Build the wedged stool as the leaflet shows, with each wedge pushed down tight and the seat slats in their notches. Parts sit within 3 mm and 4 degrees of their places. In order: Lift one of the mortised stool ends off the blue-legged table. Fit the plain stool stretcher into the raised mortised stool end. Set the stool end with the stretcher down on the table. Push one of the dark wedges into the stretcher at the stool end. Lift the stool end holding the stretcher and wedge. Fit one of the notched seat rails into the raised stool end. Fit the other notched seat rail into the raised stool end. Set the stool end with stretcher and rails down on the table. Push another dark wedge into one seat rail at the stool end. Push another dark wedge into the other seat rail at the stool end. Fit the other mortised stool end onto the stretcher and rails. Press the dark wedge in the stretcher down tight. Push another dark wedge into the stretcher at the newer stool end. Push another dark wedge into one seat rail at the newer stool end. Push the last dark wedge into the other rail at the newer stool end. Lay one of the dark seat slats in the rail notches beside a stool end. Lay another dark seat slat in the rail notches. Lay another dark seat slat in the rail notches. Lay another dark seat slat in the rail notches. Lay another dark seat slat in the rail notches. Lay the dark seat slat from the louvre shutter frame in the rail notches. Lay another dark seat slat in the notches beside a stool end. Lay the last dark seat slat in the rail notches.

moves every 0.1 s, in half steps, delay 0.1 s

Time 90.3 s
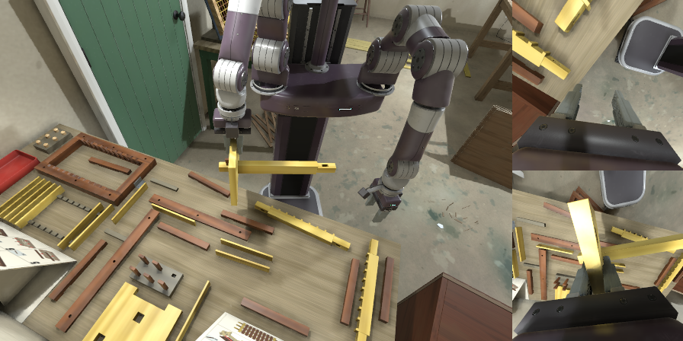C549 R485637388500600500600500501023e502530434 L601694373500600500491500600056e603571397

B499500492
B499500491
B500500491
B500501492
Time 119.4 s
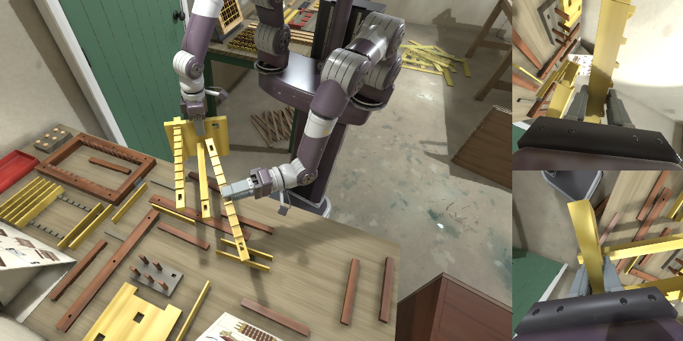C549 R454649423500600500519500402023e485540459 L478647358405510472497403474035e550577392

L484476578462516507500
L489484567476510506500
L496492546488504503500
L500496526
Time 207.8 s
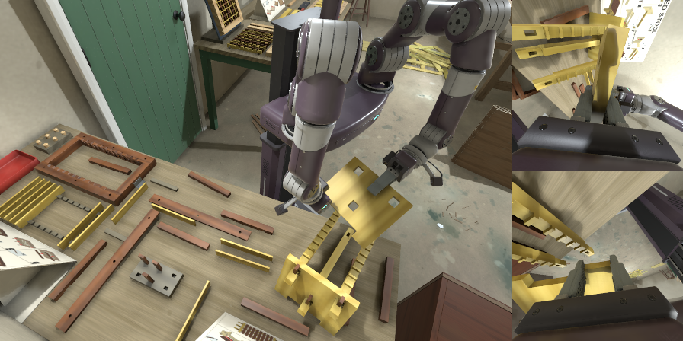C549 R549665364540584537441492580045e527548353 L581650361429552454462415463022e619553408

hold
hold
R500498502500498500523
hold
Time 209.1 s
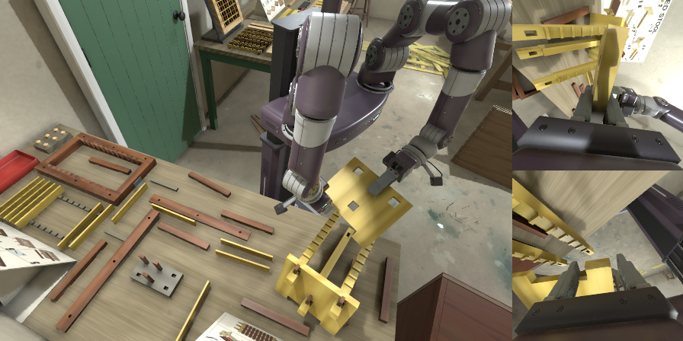C549 R548662363539584537441492580068e527546354 L581650361429553454462416463022e619553408

R491462469503508512500
R498472454506514522500
R513486433507524534500
R523498416504534544500 L504500502502498500500
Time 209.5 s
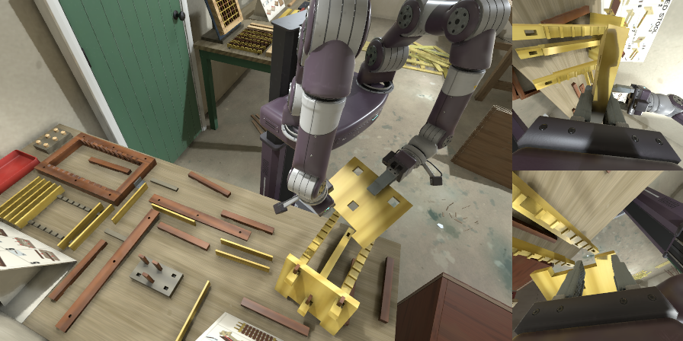C549 R546655355532587536448484584050e529540357 L581650361429553454462416463022e619553408

R528504403498542550500 L508502499508492501500
R530504397490546551500 L514504497516484503500
R532502393482550546500 L521506492522474504500
R536500393475554540500 L529506488525464506500
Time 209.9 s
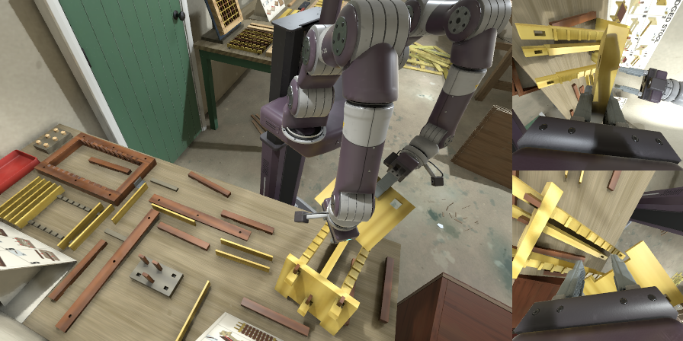C549 R552656333509596528484474595050e540541353 L583651360432557453466419452022e619553408

R535500391470556532500 L539504481523456506500
R537498389464556527500 L544502476520454504500
R535498389459558519500 L548500476518452505500
R536498395459556511500 L552498476515452507500
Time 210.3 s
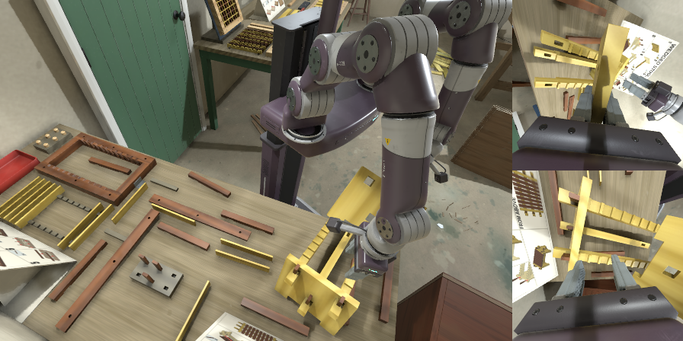C549 R559656310493600507527495596050e550545349 L592652355447563443487428432022e618551409

R529500411462546505500 L556498477513450507500
R523502432470536500500 L559498479513450507500
R515502459480522498500 L557496485513450507500
R506498479488512497500 L557494489511450507500
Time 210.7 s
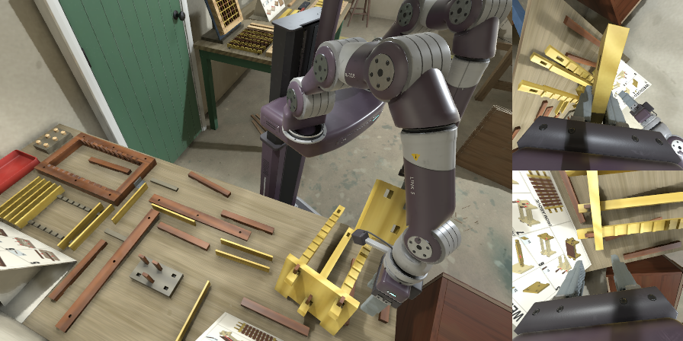C549 R565657292489598487555517581050e555550346 L603653349466567434517436425022e618549411

R502498494 L556494496511450507500
L554496502511450507500
L553498510511450509500
L549500514511450511500
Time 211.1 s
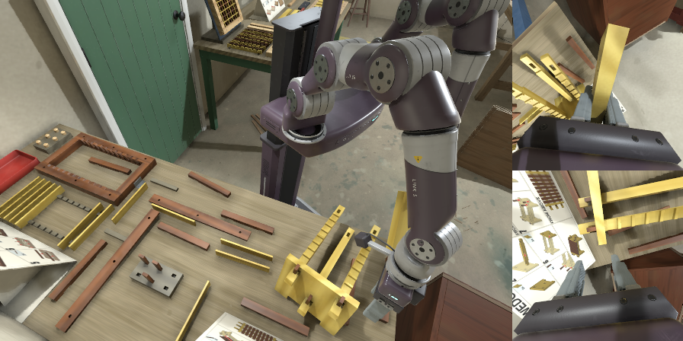C549 R565657290489598484558520579050e556550346 L615652348487572432547444432022e617547413

L544502519513450513500
L538502521513452515500
L530502526511454517500
L524502530512454519500
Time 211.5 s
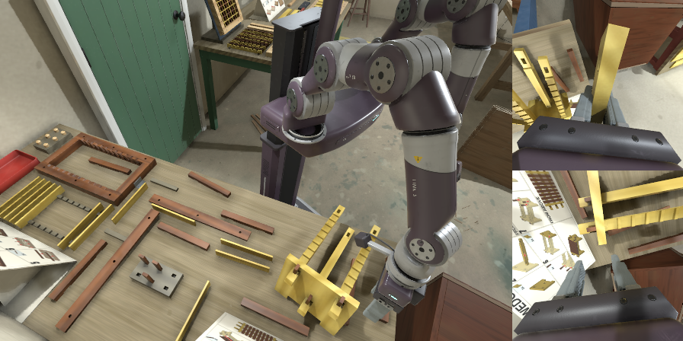C549 R565657290489598484558520579050e556550346 L624653351503578438574456448022e617545415

L517502533512454523500
L509502531510454525500
L502500530510456525500
L498500530510458525500
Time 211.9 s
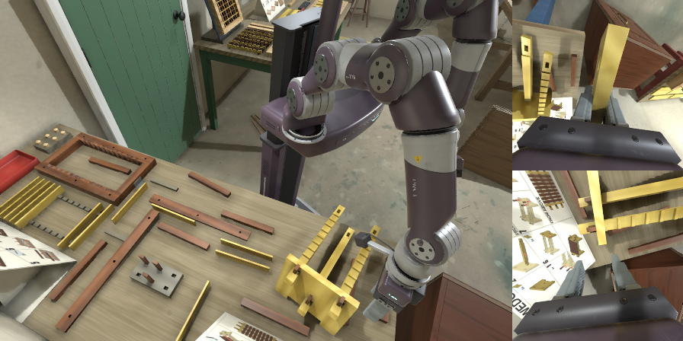C549 R565657290489598484558520579050e556550346 L627654357509584447593474474022e616543416

L495500533510456525500
L493500533508456525500
L490500531508456525500
L492500531510456523500
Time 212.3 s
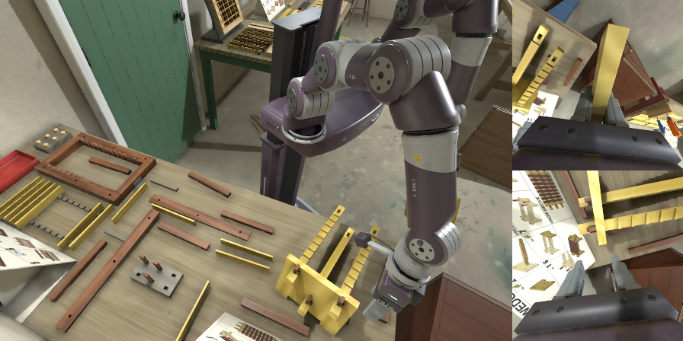C549 R565657290489598484558520579050e556550346 L626655364508590457600493504022e615541418

L492498531510456521500
Re500504500 L493498533510454521500e500488500
L491496533510454519500
L491496533512454519500
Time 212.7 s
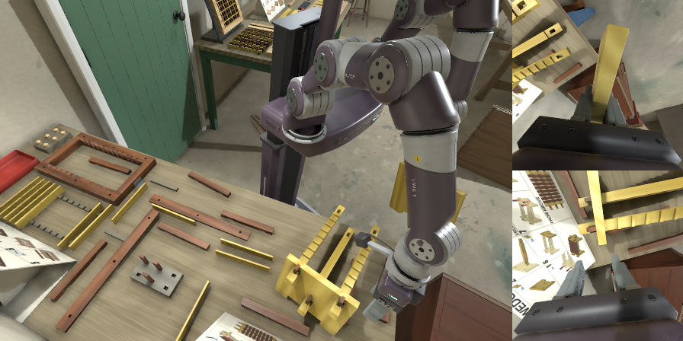C549 R565657290489598484558520579050e556551346 L624655370506594467593507537022e615539419

L491496533512452519500
L491494533511452517500
L489494533511452515500
L486494531511454515500
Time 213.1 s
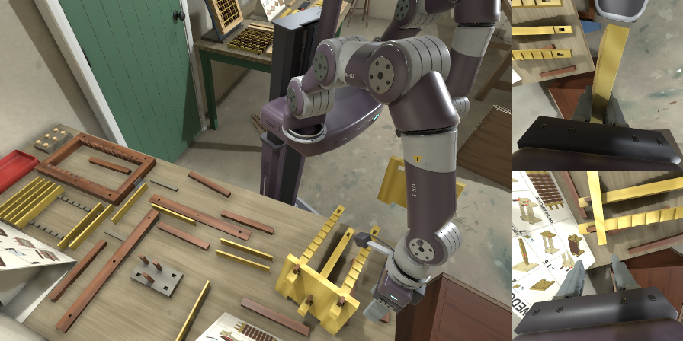C549 R565657290489598484558520579050e556551346 L623655376503597477573513567022e615536420

L482494530511454517500
L478490528511456517500
L480490524509464513500
L483492519507474509500
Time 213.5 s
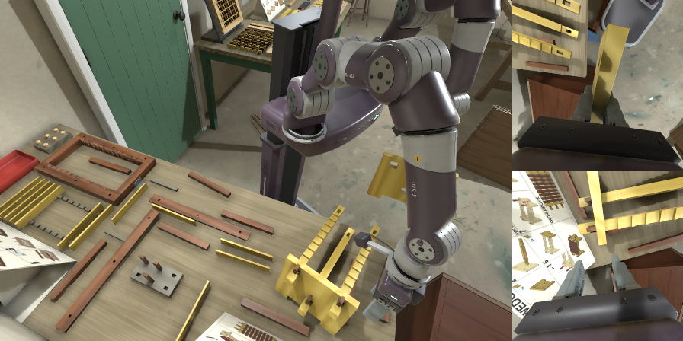C549 R565657290489598484558520579050e556551346 L619653382498599486545513588022e614535421

L491496513503484508500
L496496506500492504500
hold
hold
